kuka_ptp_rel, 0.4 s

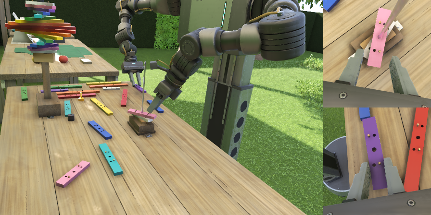R joints 64 84 -118 130 -16 -2 -144, 269 -301 53, 15 65 -74, 98 -22 0, 23. L joints 79 34 -100 118 -48 -24 -82, 472 86 96, 22 -45 -87, -90 -44 0, 42. Torso joints 776. Base. Camera 1033 739 427, -63 -69 -36, -76 65 9

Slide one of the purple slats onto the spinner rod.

R: PTP_REL {A1 14.46, A2 -5.39, A3 12.88, A4 4.28, A5 -21.94, A6 9.76, A7 13.47}
R: GRIP(0.0)
L: PTP_REL {A1 4.91, A2 12.86, A3 0.72, A4 11.69, A5 -5.39, A6 3.67, A7 2.24}
